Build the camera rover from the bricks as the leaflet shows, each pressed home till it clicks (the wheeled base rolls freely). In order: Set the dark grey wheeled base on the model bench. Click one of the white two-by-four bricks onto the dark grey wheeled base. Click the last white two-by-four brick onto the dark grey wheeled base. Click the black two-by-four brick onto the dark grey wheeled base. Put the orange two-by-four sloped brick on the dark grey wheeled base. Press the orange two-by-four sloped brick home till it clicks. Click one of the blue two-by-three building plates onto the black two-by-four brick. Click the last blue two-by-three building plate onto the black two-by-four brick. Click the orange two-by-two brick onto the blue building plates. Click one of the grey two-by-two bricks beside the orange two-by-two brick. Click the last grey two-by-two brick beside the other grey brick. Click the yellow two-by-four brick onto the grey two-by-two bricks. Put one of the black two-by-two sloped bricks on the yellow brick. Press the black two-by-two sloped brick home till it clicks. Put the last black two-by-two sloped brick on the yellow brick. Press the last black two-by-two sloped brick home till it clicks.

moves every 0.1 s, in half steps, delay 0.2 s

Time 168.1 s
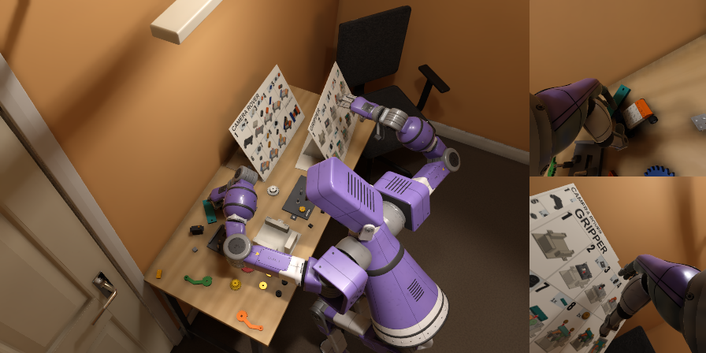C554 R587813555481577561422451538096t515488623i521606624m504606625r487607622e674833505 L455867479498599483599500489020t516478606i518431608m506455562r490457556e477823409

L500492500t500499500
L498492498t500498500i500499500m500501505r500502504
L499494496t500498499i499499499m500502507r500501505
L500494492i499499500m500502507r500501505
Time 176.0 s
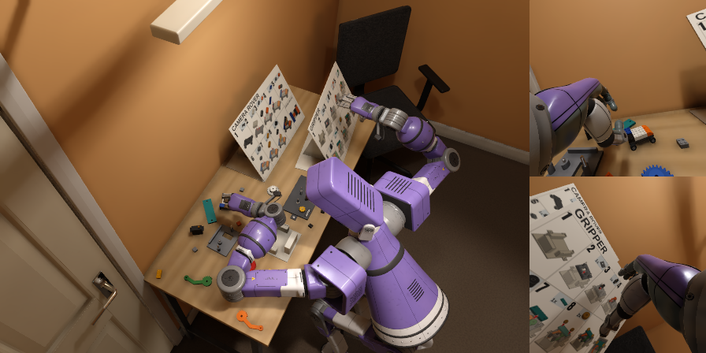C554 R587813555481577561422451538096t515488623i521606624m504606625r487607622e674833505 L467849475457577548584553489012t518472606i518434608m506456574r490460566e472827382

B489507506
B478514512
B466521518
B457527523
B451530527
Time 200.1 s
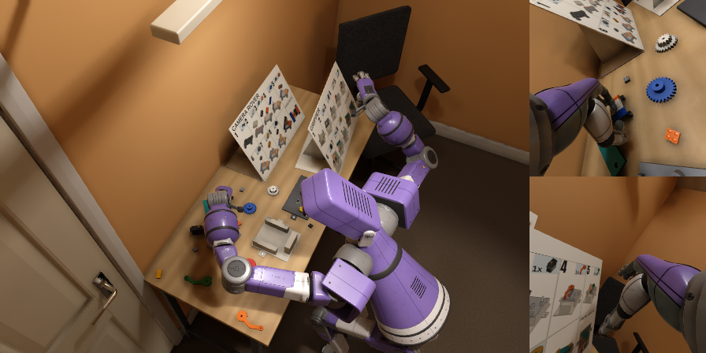C554 R597813586494577564493436576096t515488623i521606624m504606625r487607622e656840512 L458866479487599500488498401011t518472607i518435608m507457570r490459562e476814384

Lm499500502
hold
Lm500500501
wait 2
L502502502499500496500t499495500i500505500
L503502505500502490500
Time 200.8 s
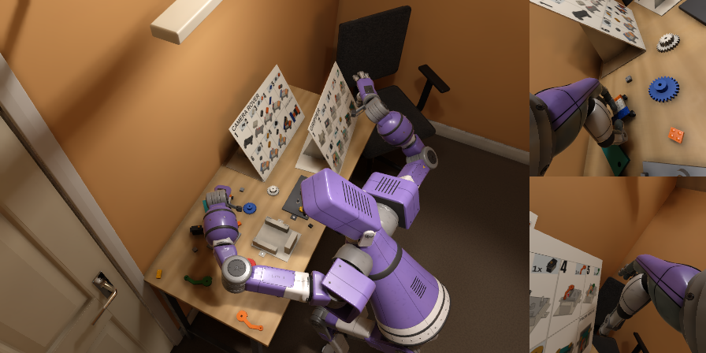C554 R597813586494577564493436576096t515488623i521606624m504606625r487607622e656840512 L458865480487599500488498401011t518471606i518434608m506457574r490460566e476814384

L503504507501502488500t500496500i500505500
L500504508501500488500i500505500
L501504506501500488500
L503504507501502488500t500498500i500503500
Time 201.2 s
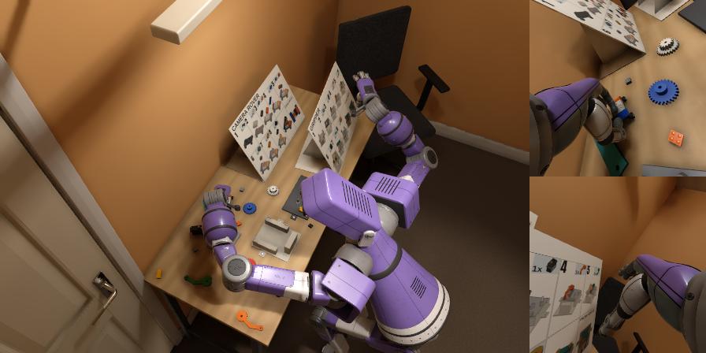C554 R597813586494577564493436576096t515488623i521606624m504606625r487607622e656840512 L458866481492600500487499401004t517467606i518439608m506457574r490460566e476815386

L501508504t500497500
L500510502t500499500
L500514500t500498499i501505498m500500499e500502502
L500520500t500499499m500500497r500500498e500504500
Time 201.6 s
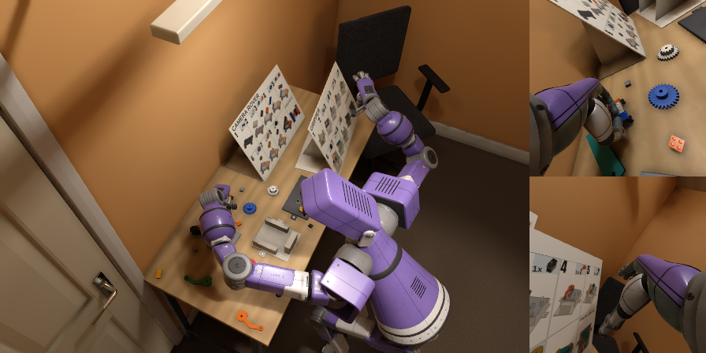C554 R597813586494577564493436576096t515488623i521606624m504606625r487607622e656840512 L459867482500600500486500401000t518464606i518443608m506457574r490460566e477818389

L500526498i501504498e500506500
L500528498m500500498r500500498
L500528498498500498500i500501500m500500498r500500498
L501528496497500493500
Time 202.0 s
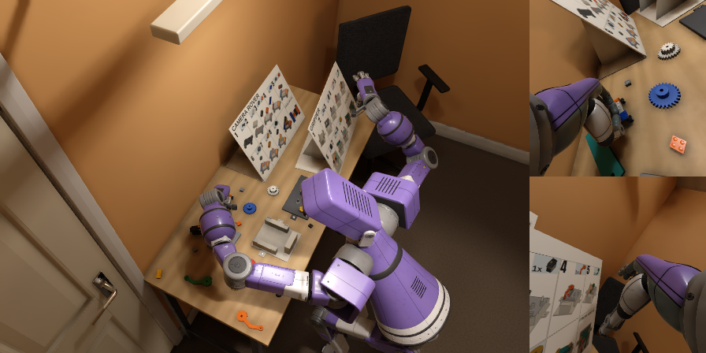C554 R598813586494577564493436576096t515488623i521606624m504606625r487607622e656840512 L459868482500600501486501401000t517462602i519446606m507456572r490460564e477817389

L501526496497500493500
hold
L501526496498500508500
L503524497500502518500t500502504
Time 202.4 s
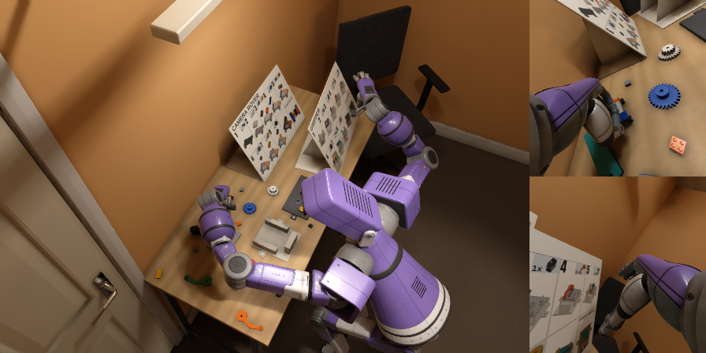C554 R598813586494577564493436576096t515488623i521606624m504606625r487607622e656840512 L459868482503600501486501401000t517461601i519446605m507456570r490460562e477818390

L503524497499502514500
hold
L501526496498500500500
hold
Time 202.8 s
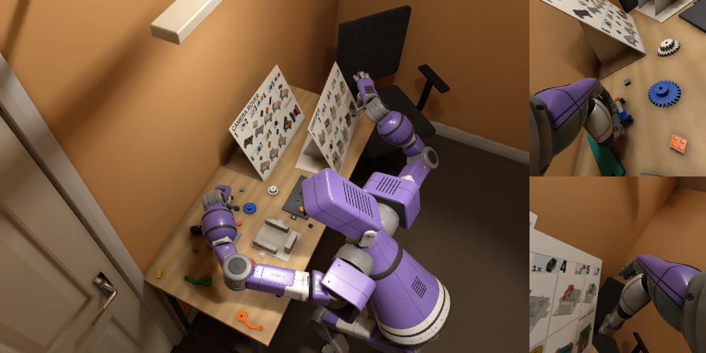C554 R598813586494576564493436576096t515488623i521606624m504606625r487607622e656840512 L459868482494600502486501401000t517461601i519446605m507456570r490460562e477817388

hold
hold
L498518498497500493500
L498510498496500489500
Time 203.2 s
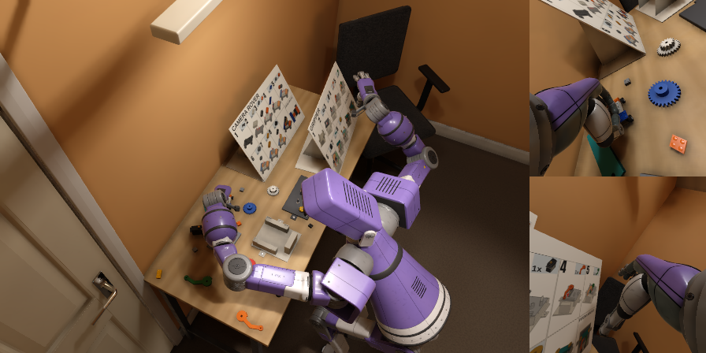C554 R598813586494576564493436576096t515488623i521606624m504606625r487607622e656840512 L459868482494600502486501401000t517461601i519446605m507456570r490460562e477817387

L498504498496500491500
L500500498t501501503i500502501m500500499r500499499
L500496498t501500502i500502500
L498490500t500501504i499496502m500499503r500501504
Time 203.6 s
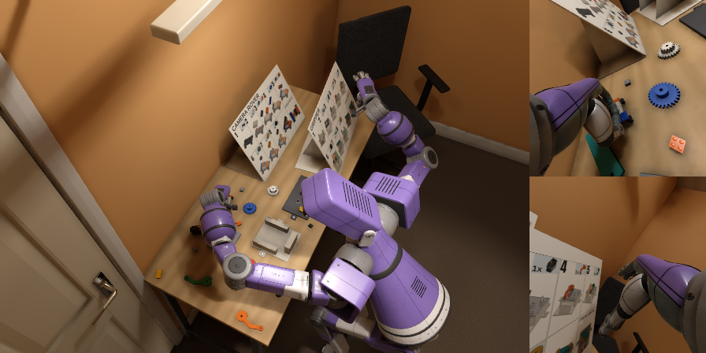C554 R598813586494577564493436576096t515488623i521606624m504606625r487607622e656840512 L459868482500600500486500401000t517462603i519446606m507457570r490460562e477817389

L492484498t500502503r500501505
L488482498t500501501
L488486498m499500502
L490492500
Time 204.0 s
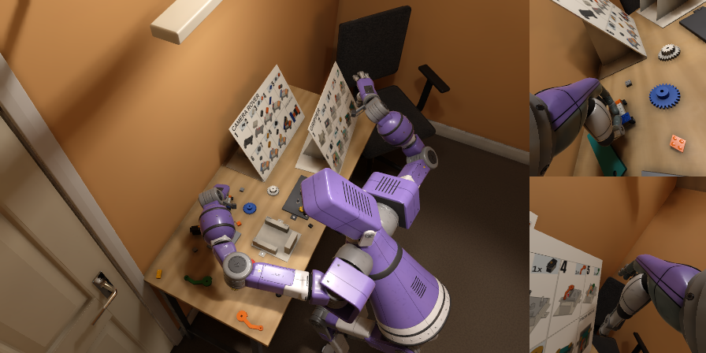C554 R597813586494577564493436576096t515488623i521606624m504606625r487607622e656840512 L458866482500600500486500401000t518463607i519444608m507456572r490460565e477817389

hold
L500502500m500501501
hold
Lm500500501
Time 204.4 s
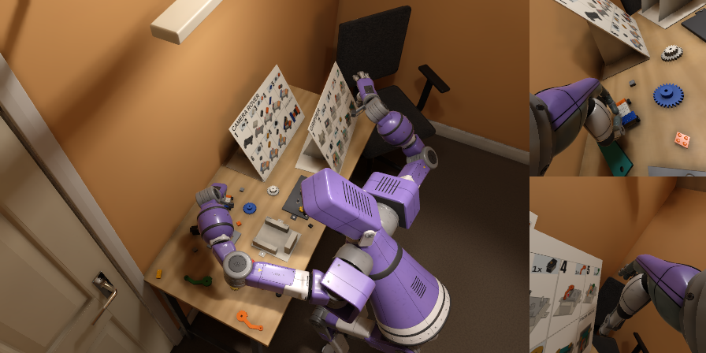C554 R597813586494577564493436576096t515488623i521606624m504606625r487607622e656840512 L456864482500600500486500401000t518463606i518443608m506456573r490460566e477816390

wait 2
L501482496500498502500t500506500i500495499
L504464493499494504500t500509501i499491499e499472487
L514456481496482507500e498454469
L523460468493470513500t500504500e500442451
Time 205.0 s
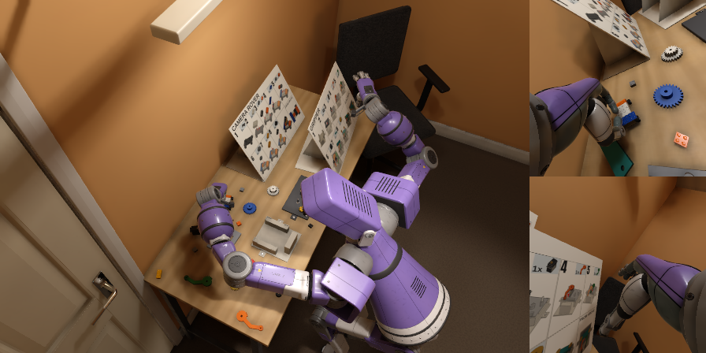C554 R597813586494577564493436576096t515488623i521606624m504606625r487607622e656840512 L457861481499600500488500401003t518466606i518440608m506456575r490460566e477815389

L527470459492462519500
L530488455493458521500
L532506454495456522500
L532518454495458522500
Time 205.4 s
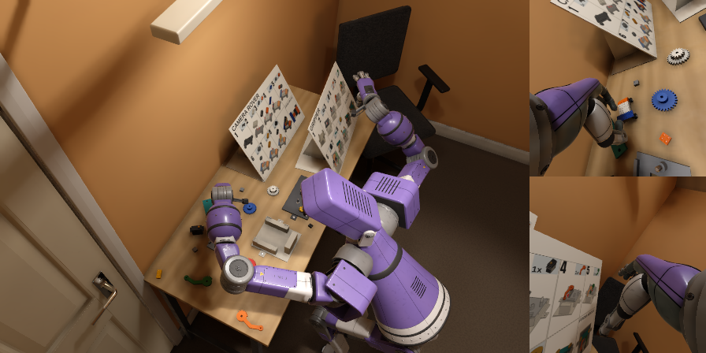C554 R598813586494577564493436576096t515488623i521606624m504606625r487607622e656840512 L461854474489599494511495401012t518472607i517434607m506456575r490460566e477804380

L529532459498460520500
L526542465498466518500
L518546475499476514500
L509542488500486508500e498508512
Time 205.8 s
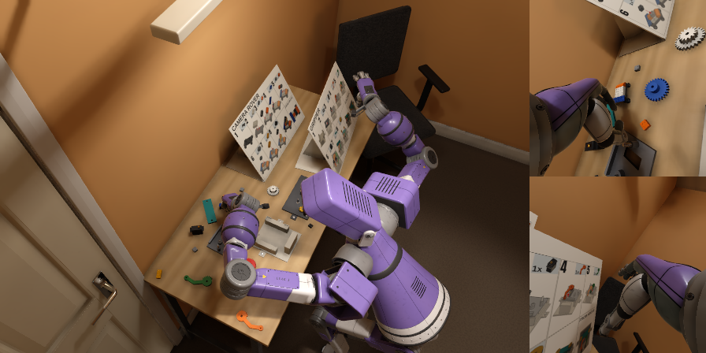C554 R598813586494577564493436576096t515488623i521606624m504606625r487607622e656840512 L467859464476596487541498409012t518472607i517434607m506456575r490460566e479798374

L505530495
L502516498
L500508500
hold
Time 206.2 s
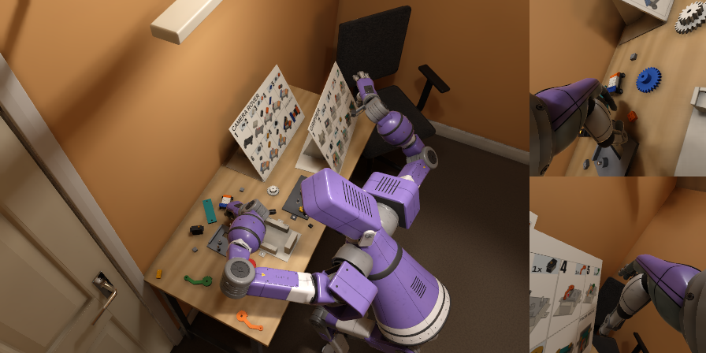C554 R597813586494577564493436576096t515488623i521606624m504606625r487607622e656840512 L469866461472595485549500413012t518472607i517434607m506456575r490460566e478799376

L500500500
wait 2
L507512504
L515526507
L513530505
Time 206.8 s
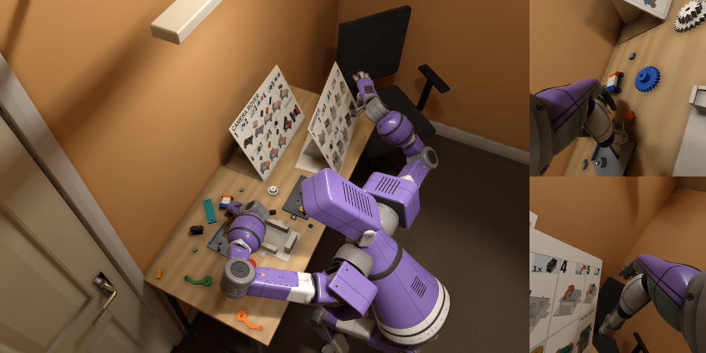C554 R597813586494577564493436576096t515488623i521606624m504606625r487607622e656840512 L469867461472595484549500413012t518472607i517434607m506456575r490460566e478800376

L504522501
L500516500
L500510500
L500506500
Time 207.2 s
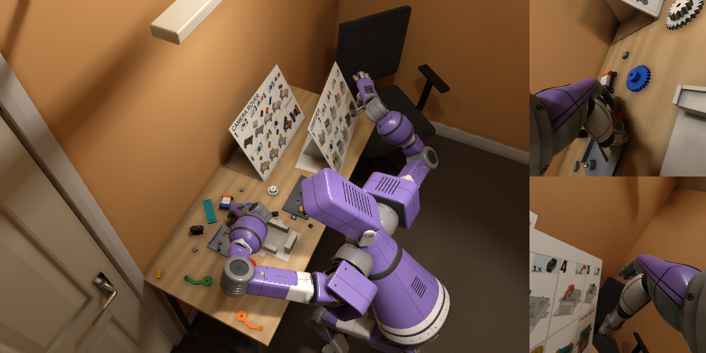C554 R597813586494577564493436576096t515488623i521606624m504606625r487607622e656840512 L471872462472595484549500413012t518472607i517434607m506456575r490460566e477802378

L500502500
hold
hold
hold
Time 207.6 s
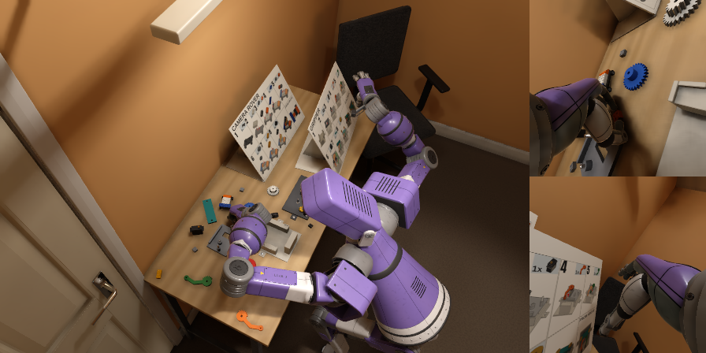C554 R597813586494577564493436576096t515488623i521606624m504606625r487607622e656840512 L471874462472595484549500413012t518472607i517434607m506456575r490460566e477803378

Lt500495500i501504501
hold
Li500505500
Li500505500
Lt500499500i500505500
Lt500502499i500502499
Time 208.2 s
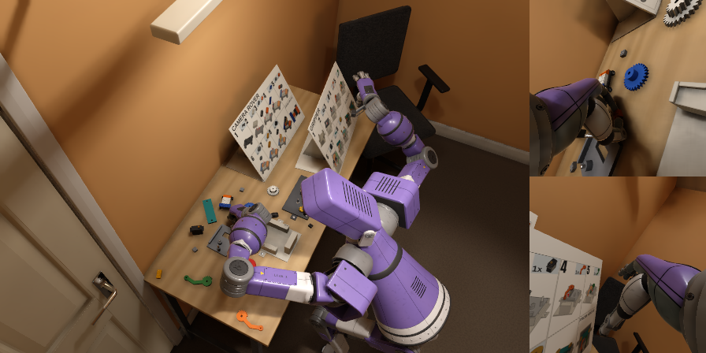C554 R597813586494577564493436576096t515488623i521606624m504606625r487607622e656840512 L471874462472595484549500413005t518467607i518438608m506456575r490460566e477803378

Lt500497497i501504497m500500497r500500498
Lt501493496i502507496r500500497
Lt501494497i501505497m500500497r500500497
Lt500498499i500503499m500500497r500500497
Lt500499500i500502499m500500497r500500497
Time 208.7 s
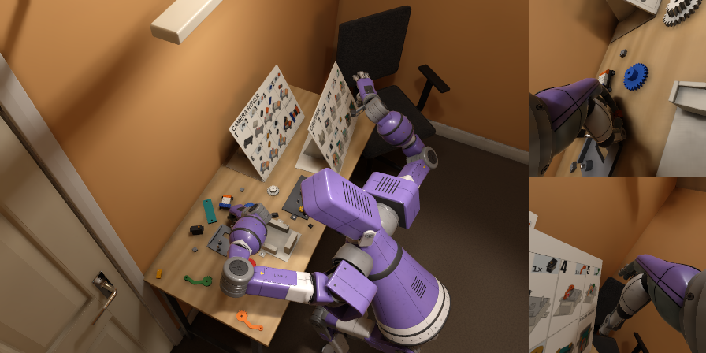C554 R597813586494577564493436576096t515488623i521606624m504606625r487607622e656840512 L471874462472595484549500413004t518467605i519440607m506456572r490460564e477803378

Lm500500497r500500497
Lt500498499i501505498m500500497r500500497
Lt500497499m500500497r500499497
L500498500
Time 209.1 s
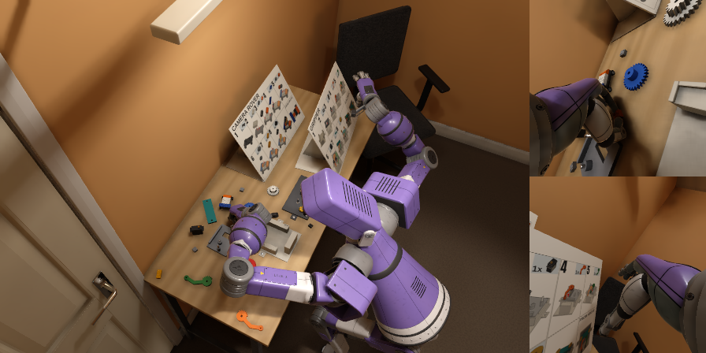C554 R597813586494577564493436576096t515488623i521606624m504606625r487607622e656840512 L471874462472595484549500413004t518467606i518440608m506456568r490460561e477803378

L500494500m500499498
L500488500m500499498r500499499
L500484500
L500482500
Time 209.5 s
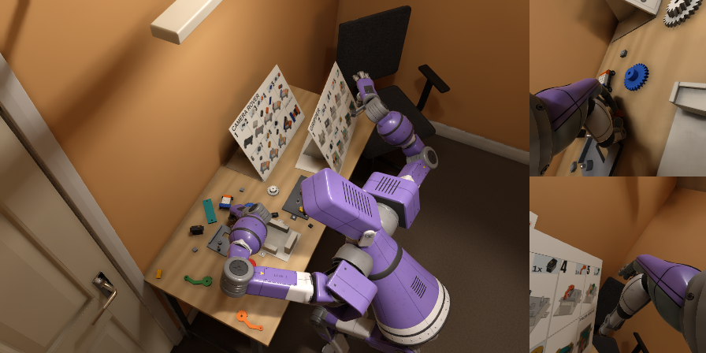C554 R597813586494577564493436576096t515488623i521606624m504606625r487607622e656840512 L471873462472595484549500413004t518467606i519440608m506456565r490459558e477803378

L500482500
L500486500
hold
hold
